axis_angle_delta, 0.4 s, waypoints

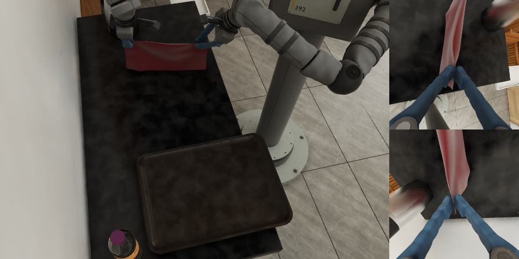R 382 -574 1049, -28 -25 -93, 89 31 -35, 2. L 301 -339 1049, -10 -59 -80, -89 -31 34, 2. Camera 1115 -63 1865, -50 -18 -85, -34 94 0

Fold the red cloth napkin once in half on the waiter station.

right position: 0.0 0.0 0.0; gripper: 0.5
left position: 0.0 0.0 0.0; gripper: 0.5
